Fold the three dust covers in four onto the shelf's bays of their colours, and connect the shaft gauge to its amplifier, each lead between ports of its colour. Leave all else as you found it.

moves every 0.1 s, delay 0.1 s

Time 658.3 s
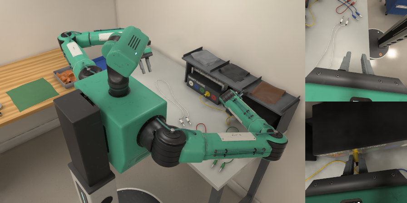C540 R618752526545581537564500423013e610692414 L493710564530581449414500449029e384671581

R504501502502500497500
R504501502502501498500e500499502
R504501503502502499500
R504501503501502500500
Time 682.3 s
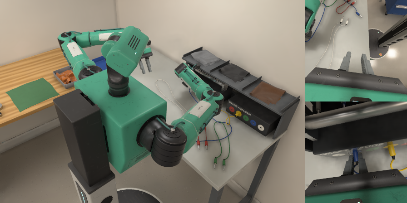C540 R565752590545581538564500423013e567695479 L493710564530581449414500449029e385671581

hold
R505500502502500498500
R505500502502501498500
R505500502502502498500
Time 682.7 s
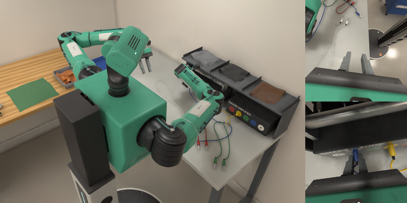C540 R565752590546580539564500423013e567694479 L493709564530581449414500449029e385671581

R505500502501502499500
hold
R505500502500501500500
R506500502501500500500
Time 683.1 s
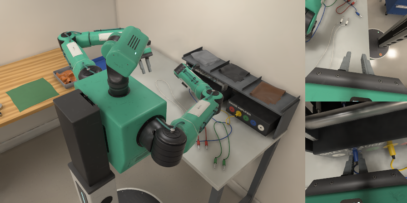C540 R565752590547580538563500422013e566694480 L493709564530581449414500449029e385671581

R506500502501499499500
hold
hold
R504500501
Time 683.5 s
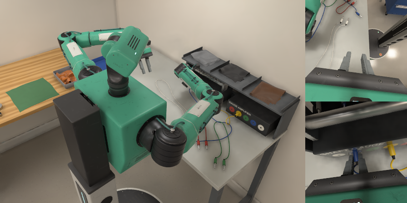C540 R565752590547580538563500423013e566694480 L493709564530581449414500449029e385671581

R503500499501500500500
R501499498
R500498498500500500500
R499498497
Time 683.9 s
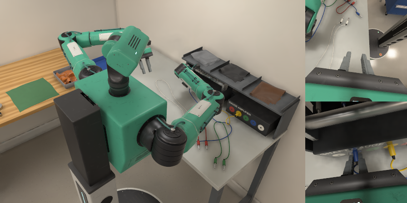C540 R565752590546580538563500423013e567694479 L493710565530581449414499449029e385671581

R499498497500500500500
R498498496
hold
hold
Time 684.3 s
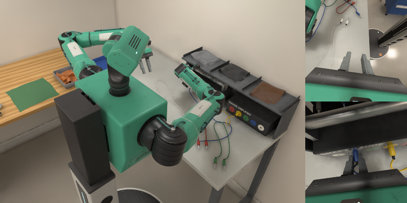C540 R565752590546580538564500423013e567694479 L493710565530581449414499449029e384671581

R499498497500500500513
R500498498
hold
hold
